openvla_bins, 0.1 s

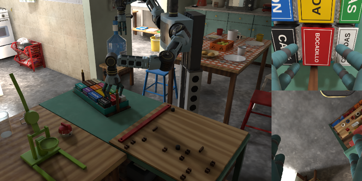R -108 -471 1995, 2 89 45, 18 44 -88, 112, tips 19 -66 131, 19 66 131, -19 66 131, -19 -66 131. L -133 25 1481, 0 89 46, 77 -30 56, 59, tips 19 37 130, 19 -37 131, -19 -38 131, -19 37 131. Base. Camera 779, -2 -89 -45

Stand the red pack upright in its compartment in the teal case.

128 128 128 128 128 128 255 128 128 128 128 128 128 128 128 128 128 128 128 130 117 121 128 123 126 149 128 128 128 128 128 128 128 128 128 128 128 128 128 128 128
